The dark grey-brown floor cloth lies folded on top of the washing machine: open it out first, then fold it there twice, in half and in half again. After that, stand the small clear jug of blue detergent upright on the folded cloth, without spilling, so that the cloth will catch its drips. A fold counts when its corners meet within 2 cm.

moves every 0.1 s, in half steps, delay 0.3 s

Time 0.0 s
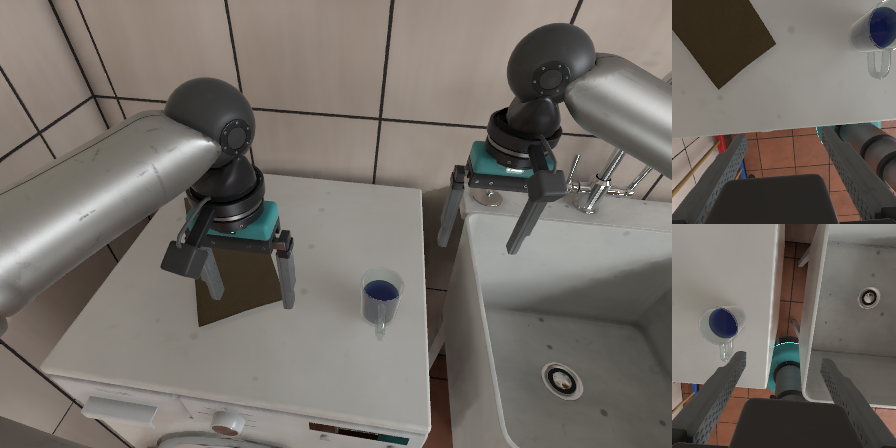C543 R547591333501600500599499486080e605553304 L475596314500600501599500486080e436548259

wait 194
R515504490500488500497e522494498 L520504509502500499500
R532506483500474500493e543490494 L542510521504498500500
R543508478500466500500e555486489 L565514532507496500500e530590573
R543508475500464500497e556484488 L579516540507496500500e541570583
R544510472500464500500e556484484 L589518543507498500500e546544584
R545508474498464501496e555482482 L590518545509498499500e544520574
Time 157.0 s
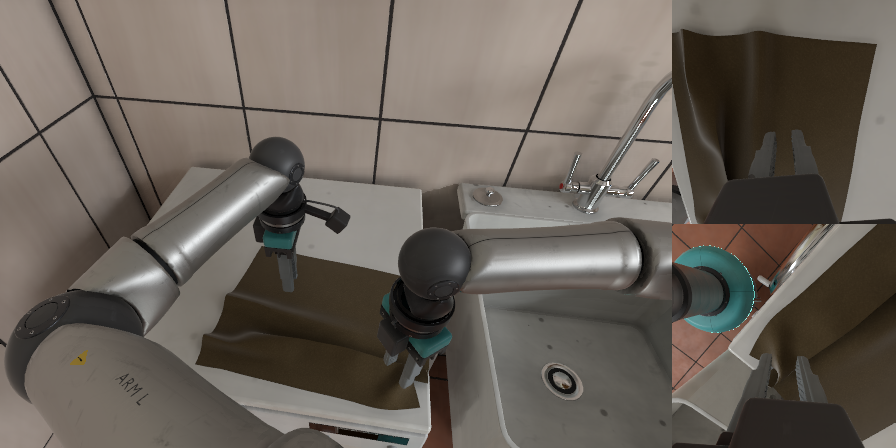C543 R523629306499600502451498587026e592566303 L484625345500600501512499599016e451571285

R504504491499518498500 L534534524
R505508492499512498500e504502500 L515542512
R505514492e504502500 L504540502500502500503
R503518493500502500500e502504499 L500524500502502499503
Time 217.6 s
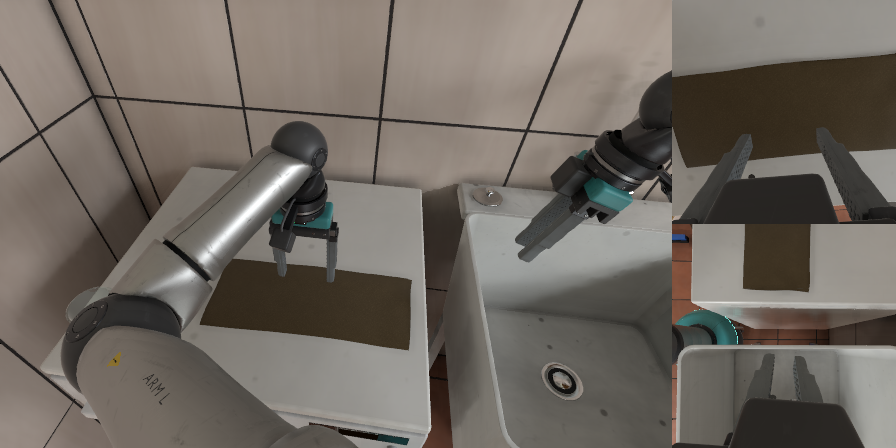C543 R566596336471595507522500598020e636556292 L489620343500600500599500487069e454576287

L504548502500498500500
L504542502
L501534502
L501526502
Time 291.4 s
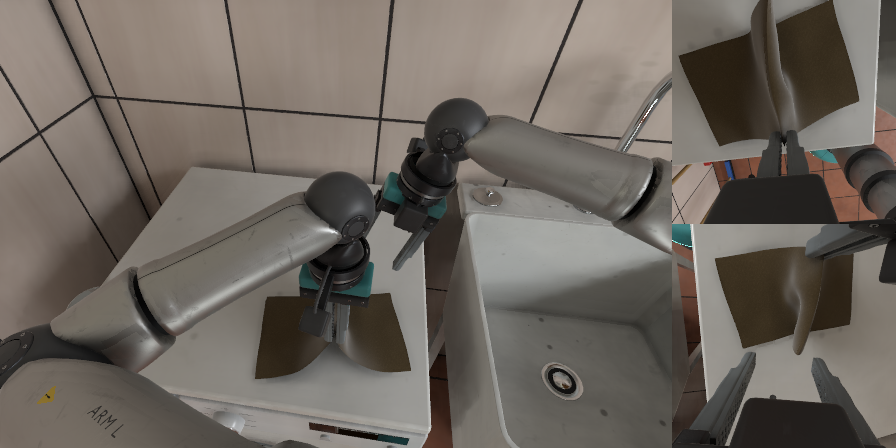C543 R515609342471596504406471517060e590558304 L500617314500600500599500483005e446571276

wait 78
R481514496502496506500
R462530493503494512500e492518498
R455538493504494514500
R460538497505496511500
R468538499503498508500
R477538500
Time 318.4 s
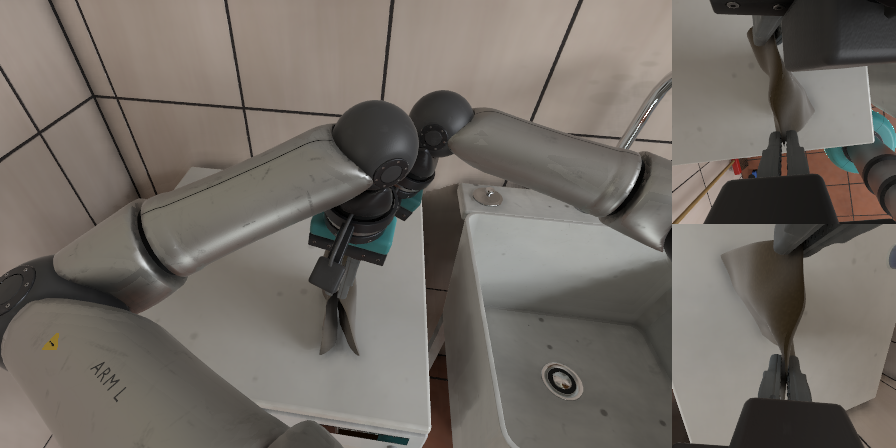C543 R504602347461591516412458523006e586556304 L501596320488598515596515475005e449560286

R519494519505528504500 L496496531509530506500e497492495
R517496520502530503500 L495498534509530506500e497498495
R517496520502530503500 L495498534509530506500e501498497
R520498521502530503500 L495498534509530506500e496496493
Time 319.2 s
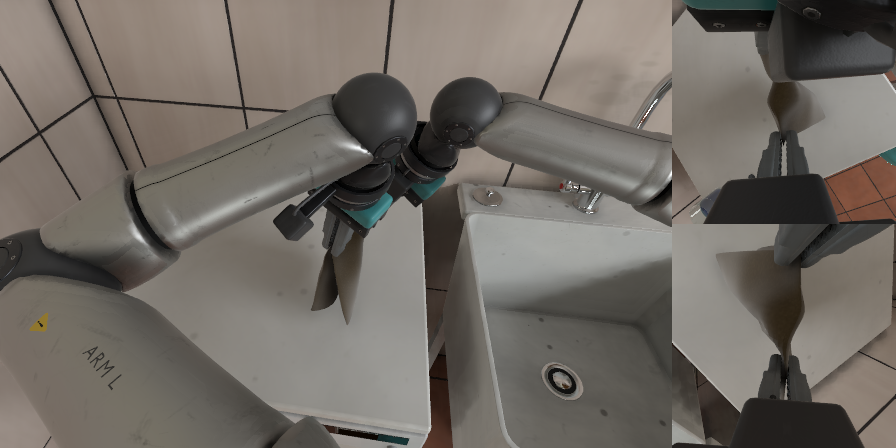C543 R512596355467587536431452554006e593552304 L499591334487594532575530441005e448555286

R517500520503530505500 L499500536509530506500
R517500520502530503500 L500502538509530506500
R517502520503530501500 L499502540510530505500
R518502522504528500500 L502502544509530504500
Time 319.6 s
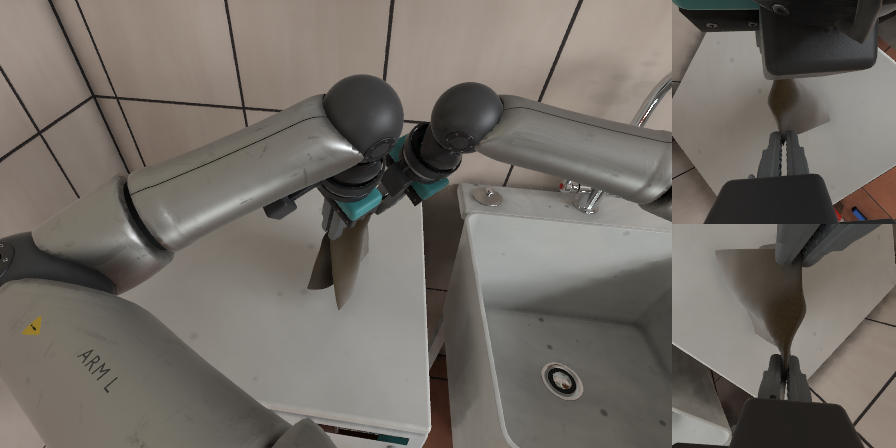C543 R516596360474585545446449567006e594551304 L499591341490591541558538429005e448555285

R518502524506530501500 L504502547510530501500
R518504524504530502500 L505502549510530501500
R517504523503530501500 L505502549511530503500
R515504524504530500500 L505504549511530503500
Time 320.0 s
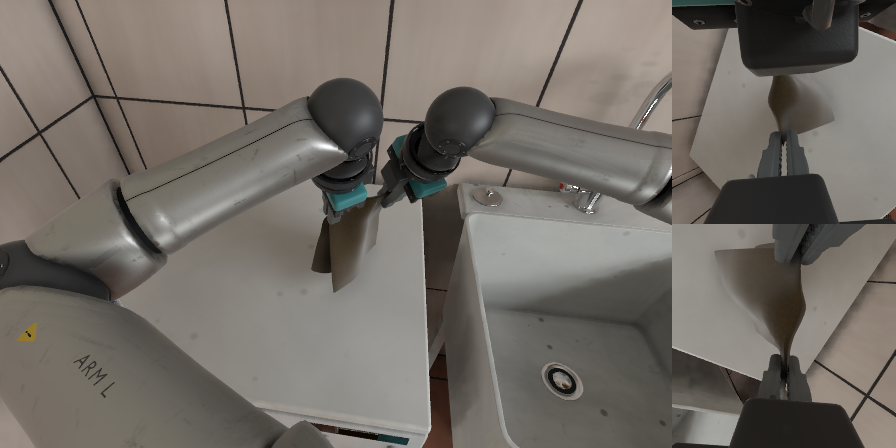C543 R520596364483584552463446575006e592551304 L499591350497588548539545420005e447556284

R516504525504530500500 L506504551511530503500
R517506523506530501500 L508504550510530501500
R516506521506530501500 L508504550510530501500
R517506523504530500500 L508504550511530503500
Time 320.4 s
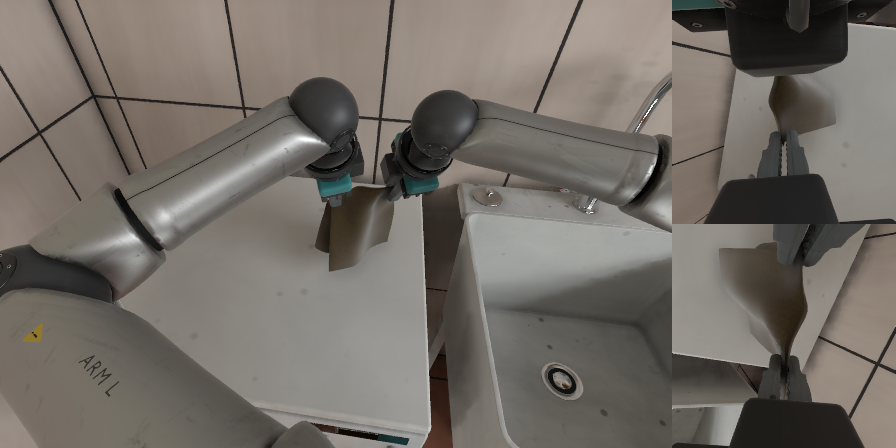C543 R524597370495582557481443580006e587551304 L500592361507584554520552417005e447557284

R514504522503528501500 L506504548511528503500
R512504519503524501500 L506504539510524501500
R509504514503518501500 L504502528507518500500
R504502507503510501500 L500500514
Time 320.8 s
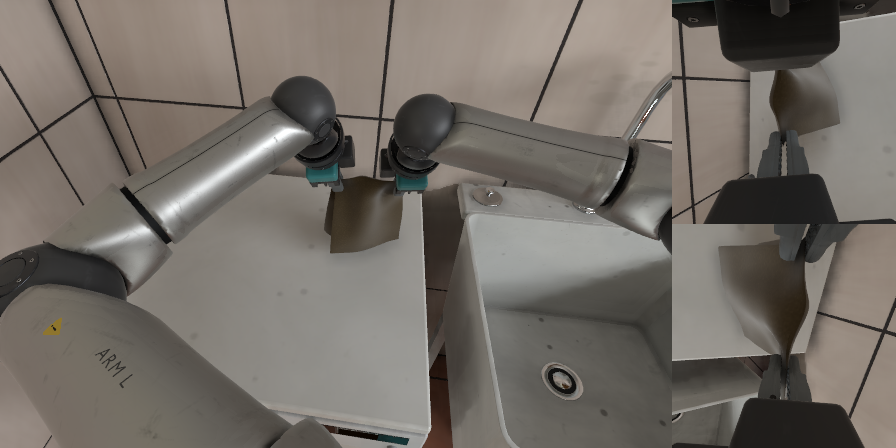C543 R527598375508580560499440580006e580552303 L502592372518580557500558418005e449559286

L500500504
hold
hold
hold
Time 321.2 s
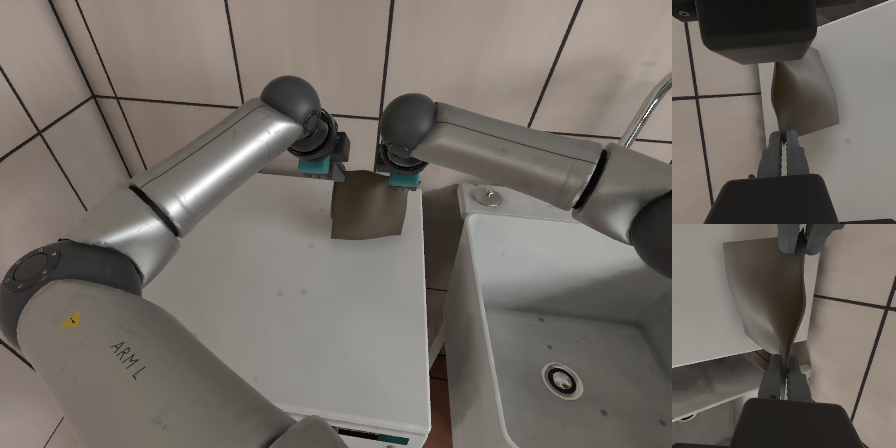C543 R529598378515579560511438578006e575552301 L502593378526577558490562422005e450560288

hold
hold
hold
hold
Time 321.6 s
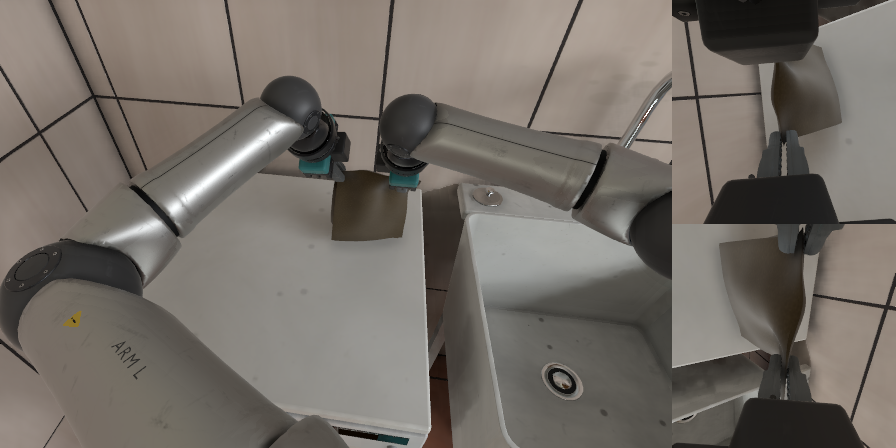C543 R529598378515579560511438578006e575552301 L503593378526577558490562422005e450560288

hold
hold
hold
hold
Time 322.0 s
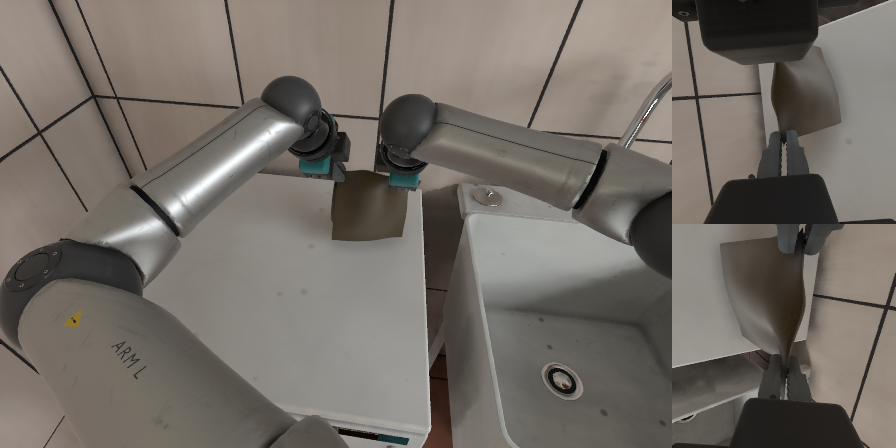C543 R529598378515579560511438578006e575552301 L503593378525577558490562422005e450560288

hold
hold
hold
hold
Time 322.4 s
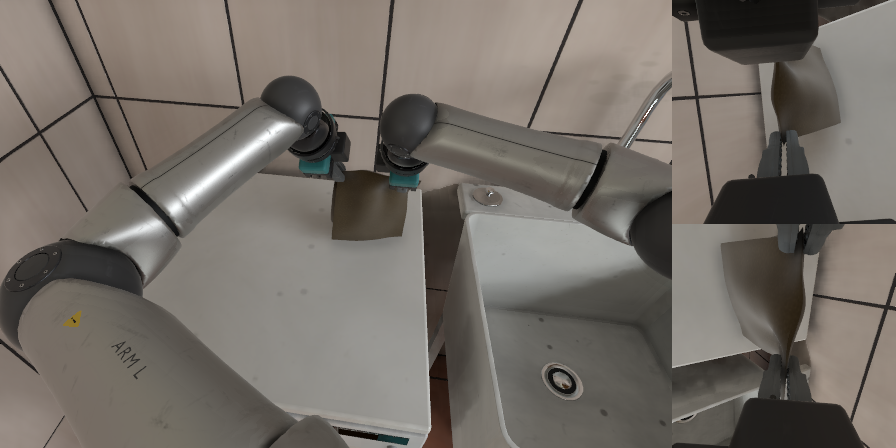C543 R529598378515579560511438578006e575552301 L503593378525577558490562422005e450560288

hold
hold
hold
hold
hold
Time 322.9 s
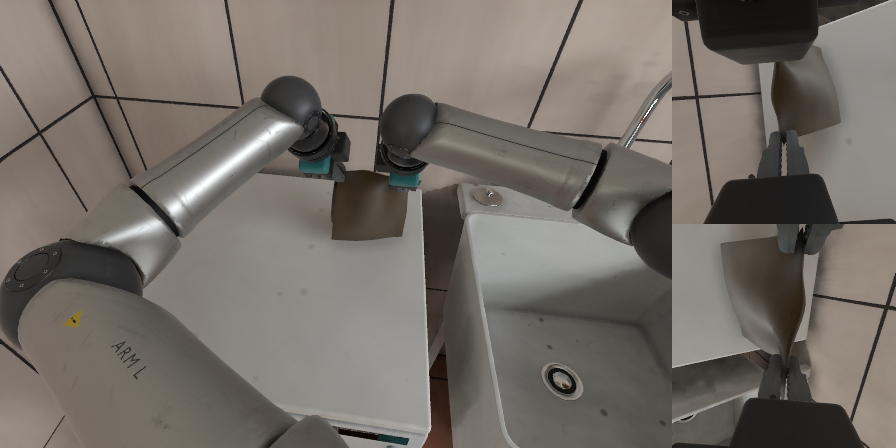C543 R529598378515579560511438578006e575552301 L503593378525577558490562422005e450560288

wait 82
R499510484 L499510484500502500500
R497520469 L497522469
R496524460e521504508 L495526458
R493524455e518506505 L495524454
R495518451e518510505 L492518450
R493516448e517508504 L493516448
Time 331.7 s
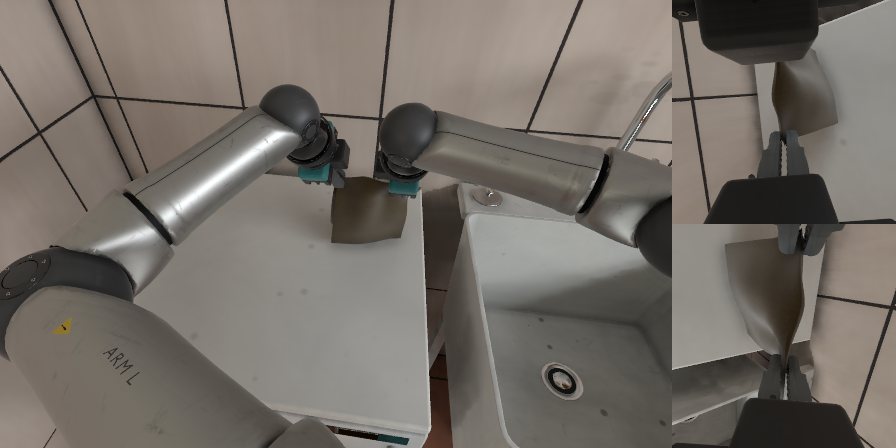C543 R529601374515578560511438578006e577554302 L502595375526577558489562422005e448560285

R493520448 L495522447
R491526449502500499500 L493530448500500500500
R494532452 L492536450502500499500
R495536454503502501500 L494540452
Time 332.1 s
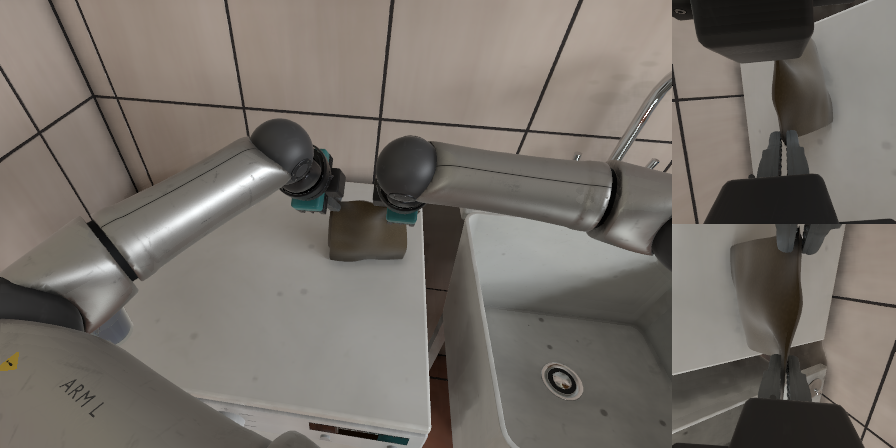C543 R528605364515578560511438578006e582555303 L501600365526577558489562422005e443559277

R494540457504502500500 L495544454502500499500
R495542458506500498500 L494548457503502501500
R493542459506500498500 L495548458503502501500
R494542461504500500500 L496548460502500499500
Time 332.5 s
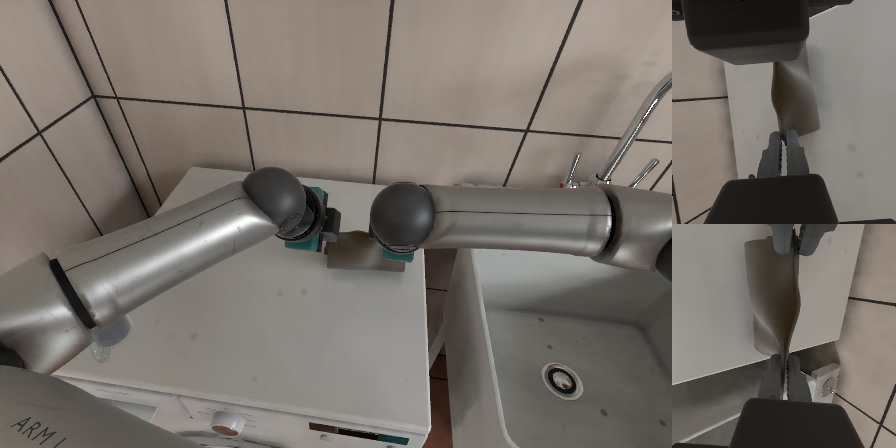C543 R526612353515577561511437577006e583559303 L499607354526576559490563423005e439557267

R494540464504500500500 L495546463502500499500
R495536465504500500500 L494542464503500501500
R495532470504500500500 L496538467503500501500
R497528476e492512495 L497534473
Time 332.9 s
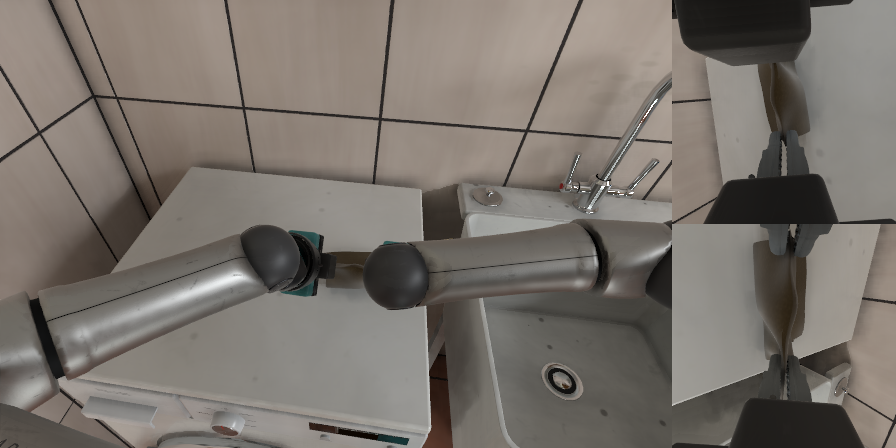C543 R525621344516574565510433574006e582565302 L498618345526575560489564424005e437555261

R496526479503500501500e492510495 L498532478502500499500
R496524479 L496530479
R497522481502500499500 L496528479
R498520482503500501500 L498524482
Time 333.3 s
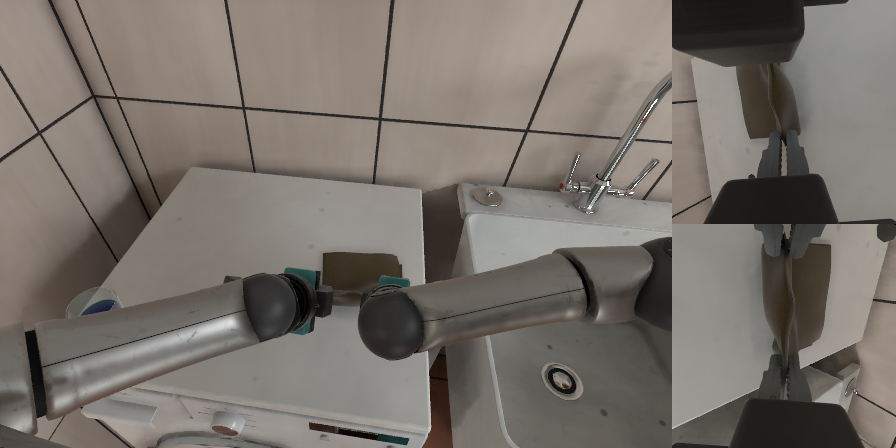C543 R524628338516572567510431572006e580569300 L497626338526574562489566426005e436554258

R498512489 L500514488
R500504496
hold
hold
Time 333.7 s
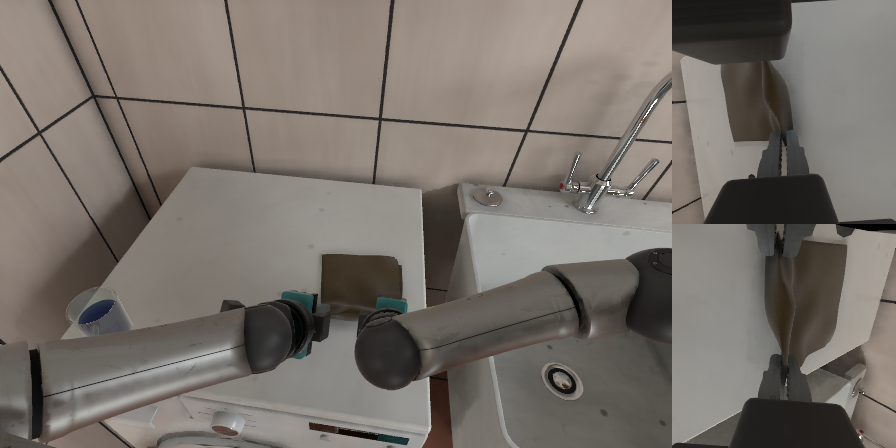C543 R523633334516571569510430570006e579572299 L496632334526573562490567426005e436554258

hold
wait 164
R500502496507498500500 L499500498
R499502491513496501500 L498500497
R498502489514496503500 L498502494
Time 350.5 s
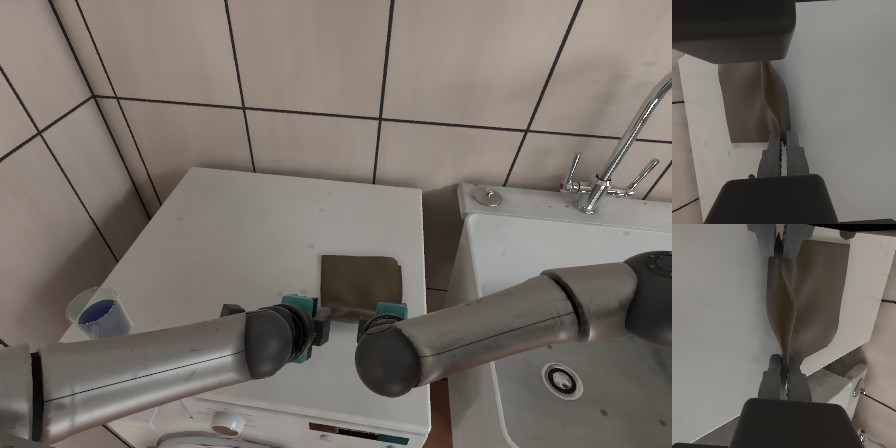C543 R523634333516571569510429570006e579573299 L496633333526574562490566426005e436554258

R496502490512496504514 L500502496502500499514
R497500495508496502504 L501498497500500500505
R499498498503498501510 L500496500500500500506
R501496502
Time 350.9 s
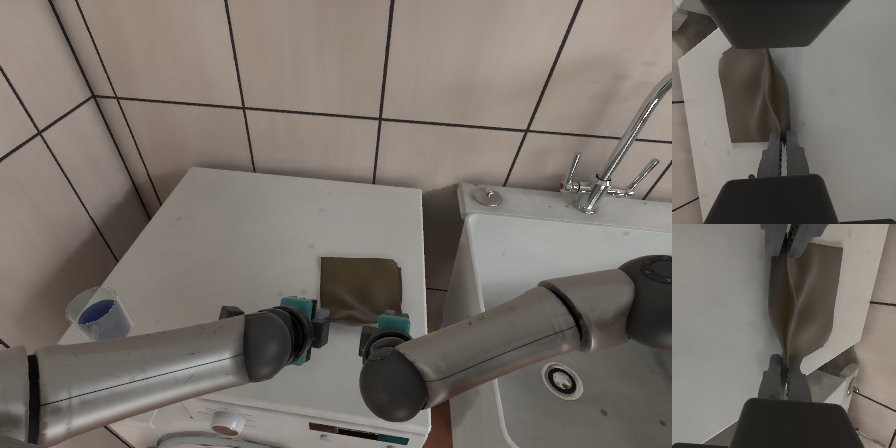C543 R523634332513565575509424564006e578574298 L496633332527573563490567426006e436554257

R501496502 L500498500
hold
R500498496 L499498498
R499498484497498502500 L491498496
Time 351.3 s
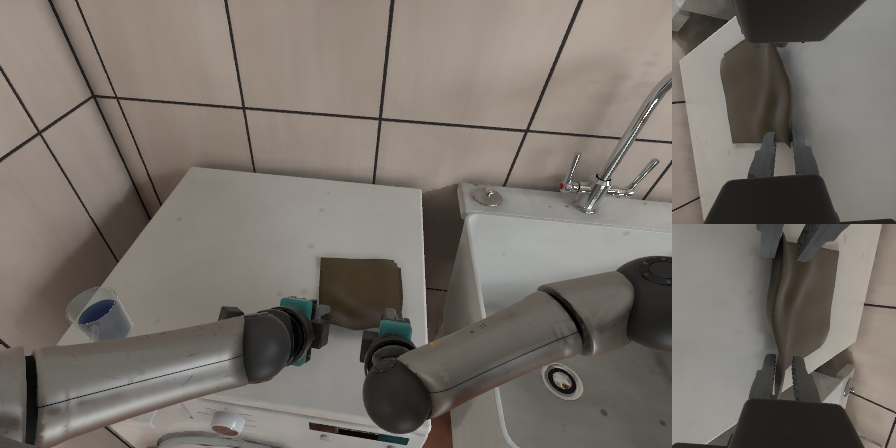C543 R523634331512563577509422562017e578574298 L496632332527573563490567426017e436554257

R498500471494494506500 L484500493
R497500464494492509500 L481500493
R495500463492492510500 L480500494
R497498464492492510500 L477498493
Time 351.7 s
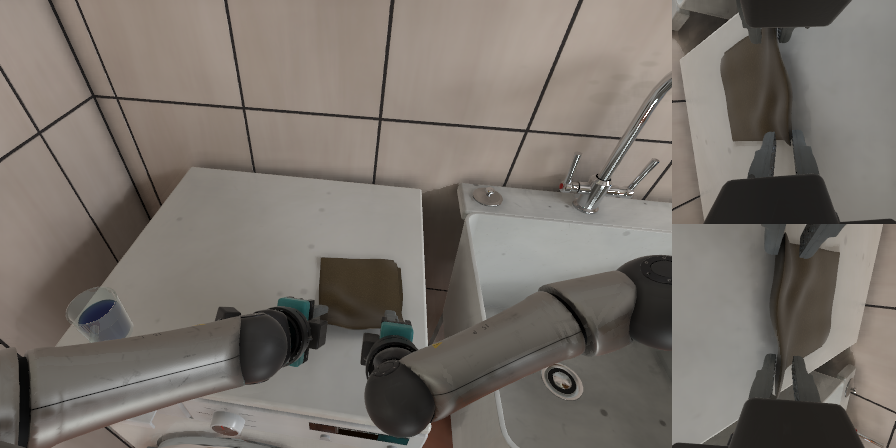C543 R523633329510564576509423564017e579574299 L495632332527573563490567426017e436553256

R497498464494492509500e512496504 L480498494
R496500467493492507500 L482500495
R496500472494494506500 L485500495
R498500482 L489500497
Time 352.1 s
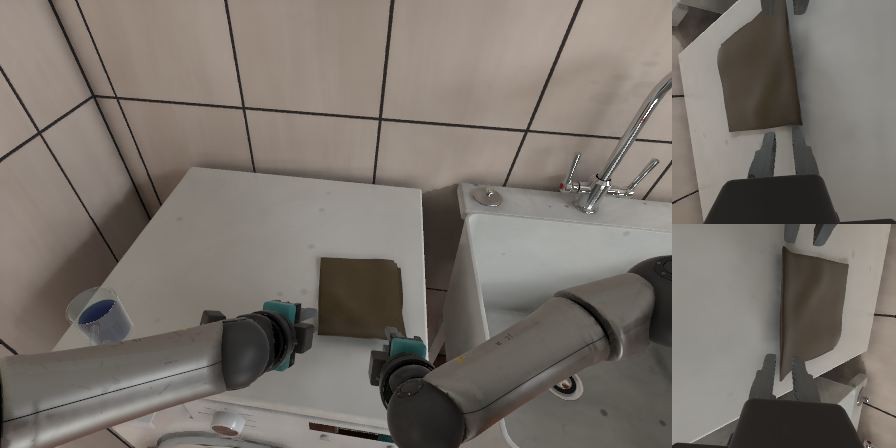C543 R522633321501569573510428568017e583575299 L490632330527573563490567426017e435550253

R500500493498500501500
hold
hold
hold
